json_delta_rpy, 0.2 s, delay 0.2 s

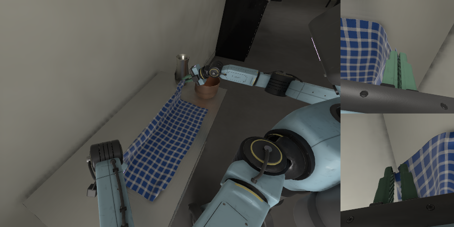R 668 160 192, 58 58 -57, -40 -41 -82, 12. L 221 629 198, 33 22 -92, 64 66 39, 2. Camera -74 482 743, 65 -20 -73, -30 -96 -1

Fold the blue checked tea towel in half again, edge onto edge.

{"right": {"position": {"x": -5.3, "y": -6.7, "z": -10.0}, "rotation": {"roll": -1.7, "pitch": 1.8, "yaw": 0.1}, "grip": 0.06}, "left": {"position": {"x": -3.6, "y": -7.5, "z": -10.3}, "rotation": {"roll": -0.9, "pitch": 1.9, "yaw": 0.0}}}
